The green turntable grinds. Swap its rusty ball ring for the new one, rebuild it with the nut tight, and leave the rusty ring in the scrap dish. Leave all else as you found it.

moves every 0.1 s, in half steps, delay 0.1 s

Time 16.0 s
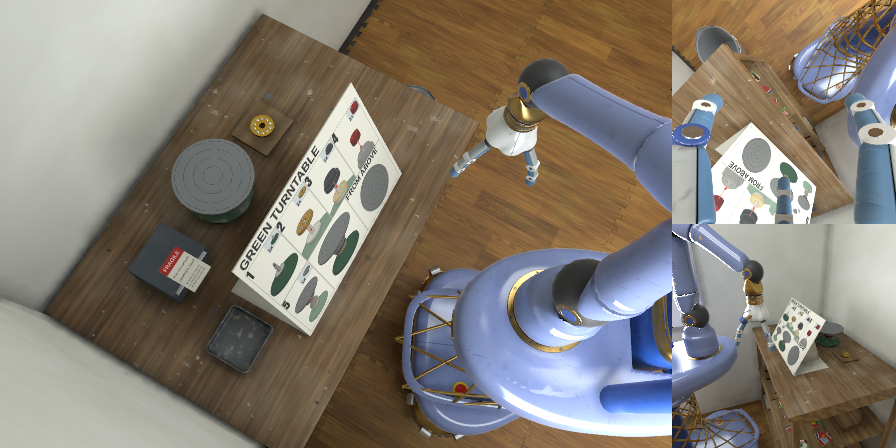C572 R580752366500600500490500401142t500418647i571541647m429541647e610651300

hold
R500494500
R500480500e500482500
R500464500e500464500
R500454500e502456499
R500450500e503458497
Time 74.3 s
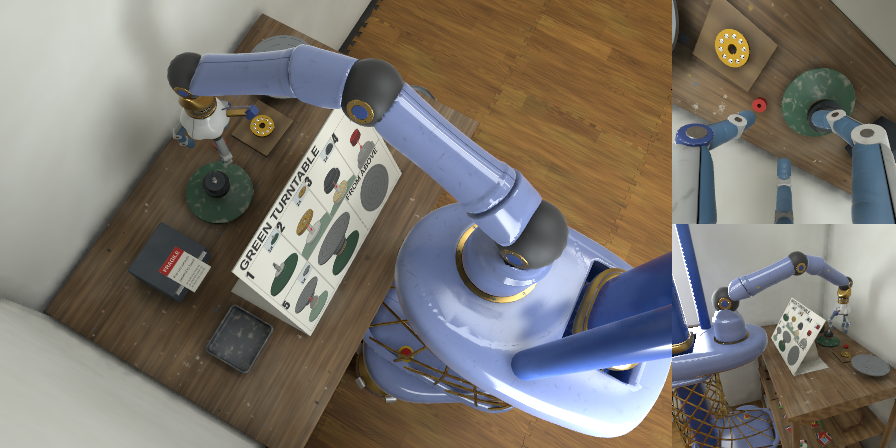C572 R443779381499600501449500414074t500455646i539523646m461523646e516685357

R500496478498550499500
R500500482498550499500
R500502482500552500500
R500502482500552500500
R499502484500552500500
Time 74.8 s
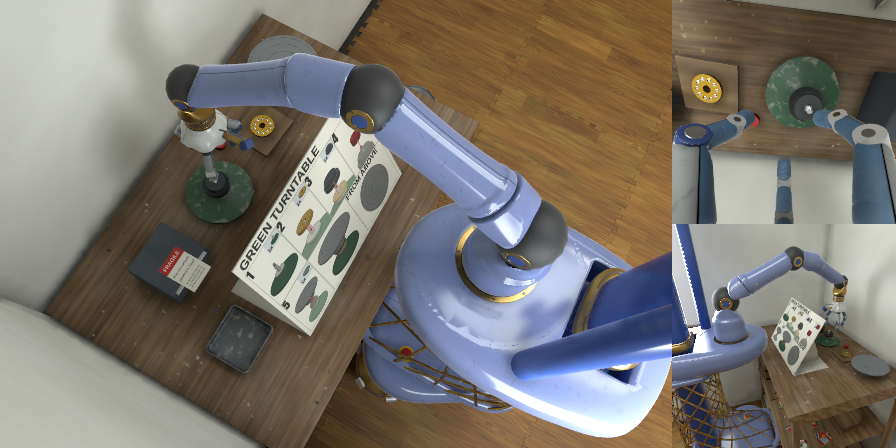C572 R444779375500600500414500448075t500454646i539523646m460523646e515683352

R500504487500550500500
R500504487500550500500
R500502487500552500500
R499502484498552499500
R502502483498550499500
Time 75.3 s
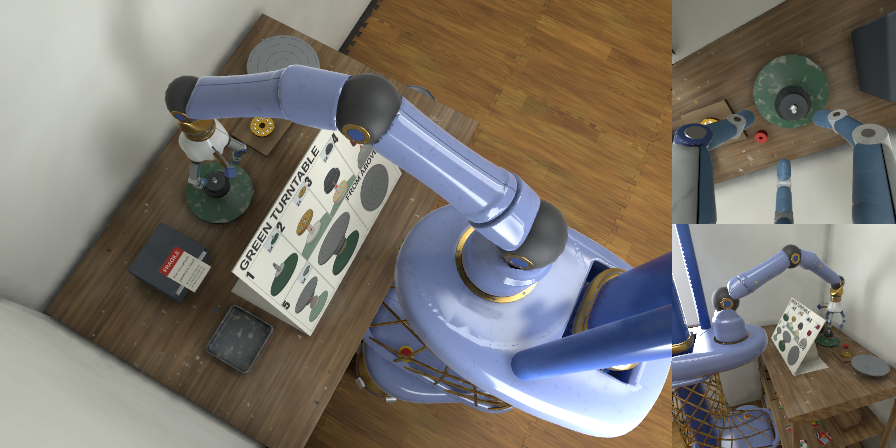C572 R443779371500600500400500496075t500454646i539523646m460523646e513681348

R501502485500550500500
R501502485500548500500
R500502487500542500500
R500502491500530500500
R498502495500516500500
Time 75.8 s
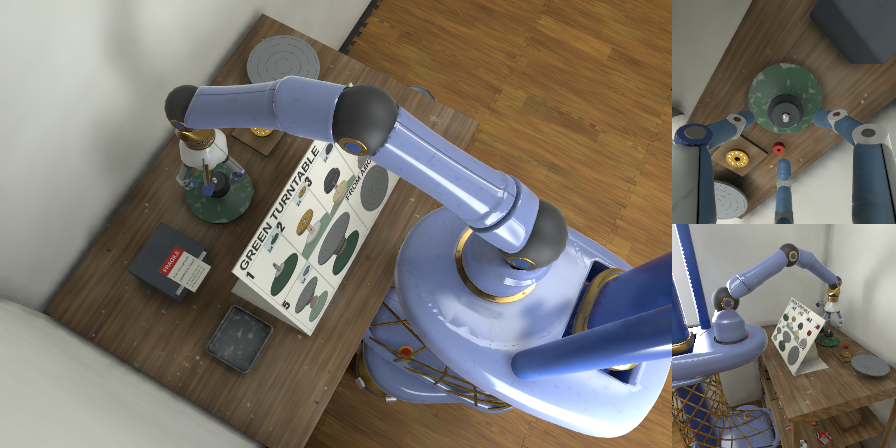C572 R444780367500600500408500539075t500454646i539523646m460523646e512680343

R499500497500508500500
hold
hold
R500500500500500500500
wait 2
R502512501
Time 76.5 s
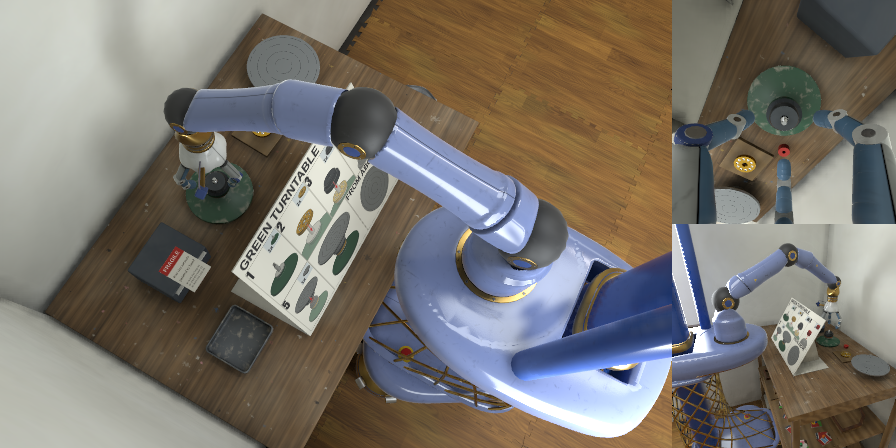C572 R443780366500600500410500544075t500454646i539523646m460523646e512680343

R501528503
R499546502
R499556502
R500548500
R500530500
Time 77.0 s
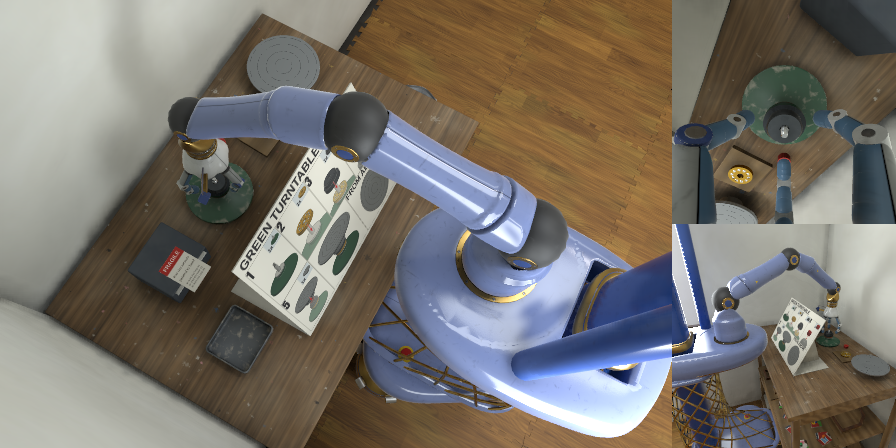C572 R443791367501600500410501544075t500454646i539523646m460523646e509687344

R500514500
hold
hold
Rt500503500i498499500m502499500
Rt500508500i493496500m507496500
Rt500512500i490494500m510494500
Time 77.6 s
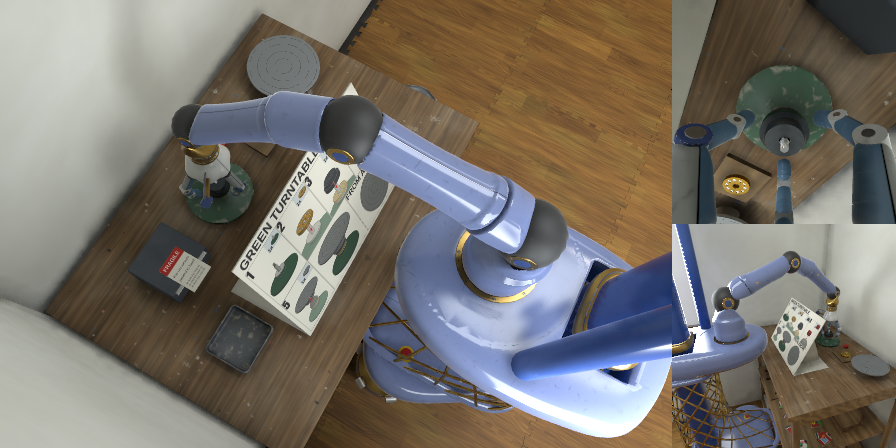C572 R443794367500600500410500544074t500456647i539522646m461523646e508688344

Rt500512500i490494500m510494500
Rt500512500i490494500m510494500
Rt500499500i500499500m510494500
R500500500t500502499i498499499m501500500
Rt500508497i491494497m507496497
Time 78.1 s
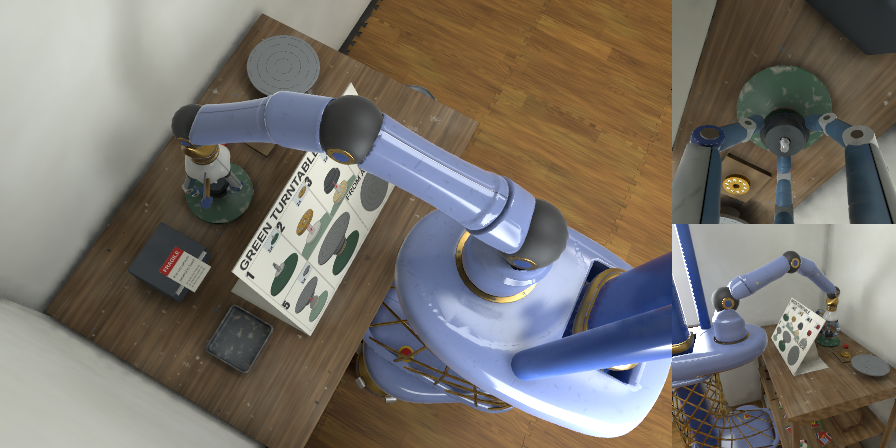C572 R443794367500600500410500544053t500466648i531518647m471517647e508688344

Rt500516495i482490494m513492494
Rt500519494i479488492m519489492
R500498500t500517494
R500490500
R500478500
R500460500
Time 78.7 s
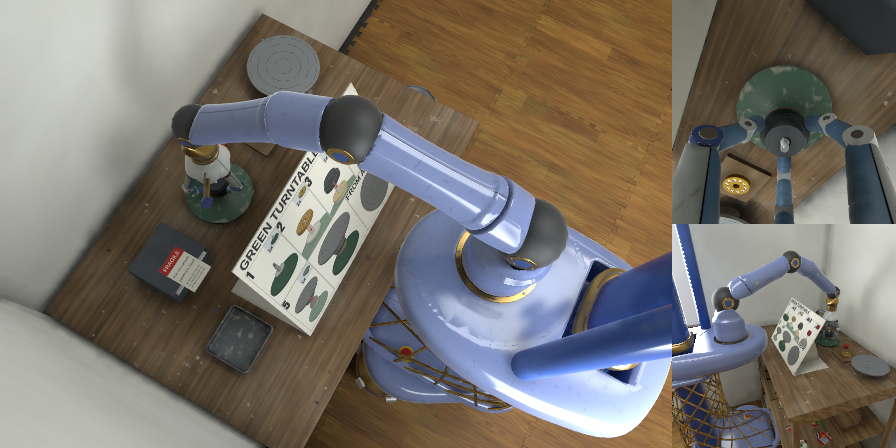C572 R443793366500600500410500544051t500467646i530518646m472516646e509687344

R500450500
R500456500
R500468500
R500480500
hold
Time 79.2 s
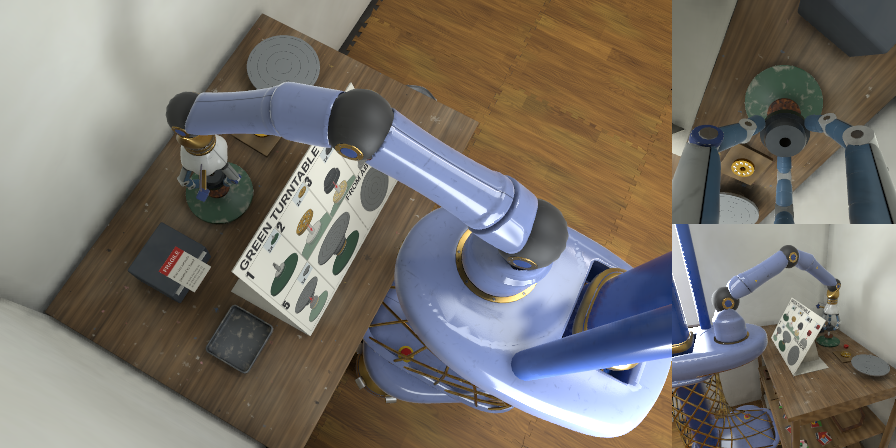C572 R443782366500600500410500544050t500467646i530518646m472517646e511681343

R502496501
hold
hold
hold
R505498503500506500500
R517496507500514500500
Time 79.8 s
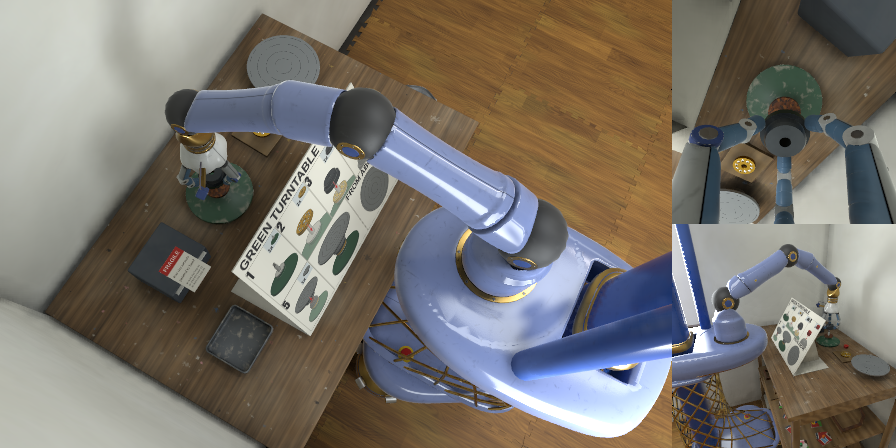C572 R444782367500600500410500545050t500467646i530518646m472517646e512681343

R531492514500524500500
R543492520500534500500t500516495i480487492
R551494527500542500500
R555498529500548500500
R556506527501548498500
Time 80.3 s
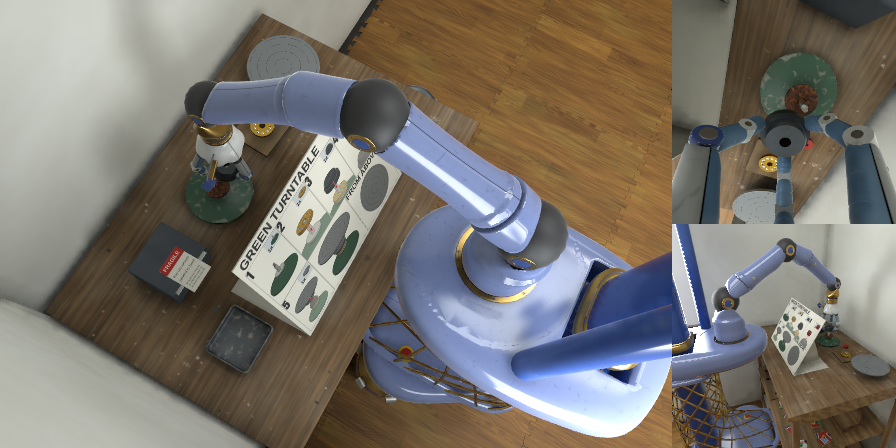C572 R454781372499600500428500569050t500467646i530518646m472517646e517673344

R553516523499548497500
R548528521498550499500
R543540520500550500500
R537544515500544500500
R530546511500538500500
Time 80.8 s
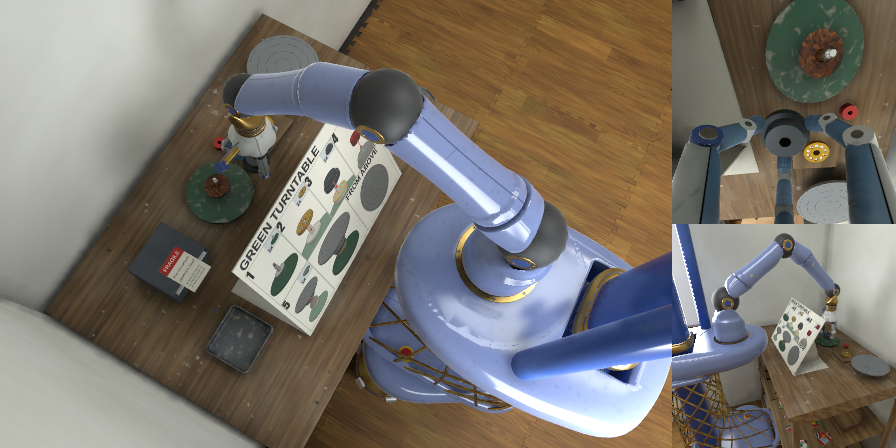C572 R467788378500600500467500594050t500467646i530518646m472517646e518672345

R523554508501526498500
R514560503501514498500
R507552499500508500500
R504540500
R502528501
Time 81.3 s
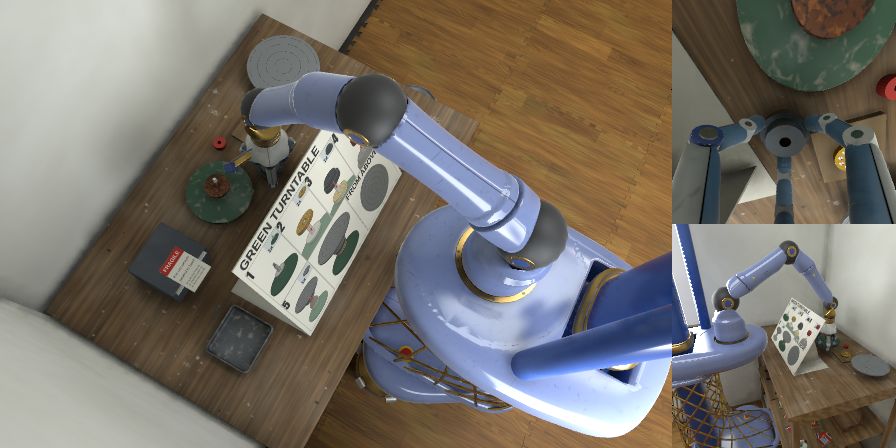C572 R472803379501600499485501599050t500467646i530518646m472517646e514680347

R500520500t500512497i485490495m514491495
R502508501t500504499i495496499m505497499
Rt500499500i501500500m500501500
Ri501501500m499501500
Rt500499500i501501500m498501500
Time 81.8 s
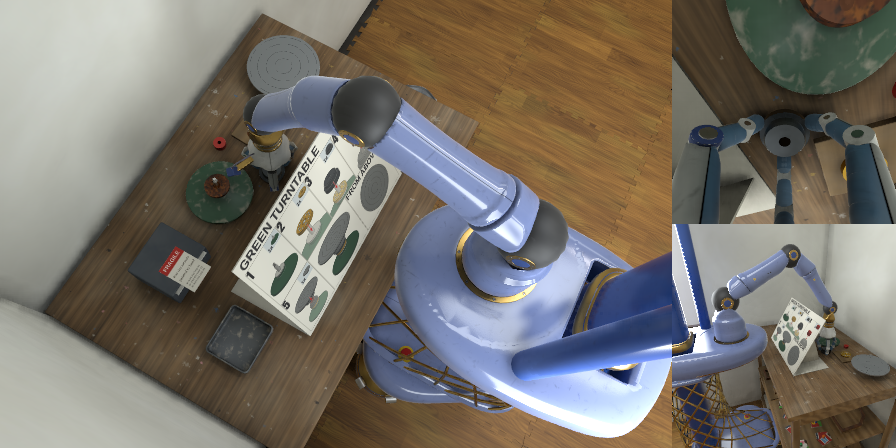C572 R472806379500600499485501599055t500465647i532519647m471517647e513681348

Rt500498500i501501500m498501500
Rt500495500i504503500m494503500
Rt500491500i508505500m492504500
Rt500493500i509505500
Ri508504500
Ri506503500
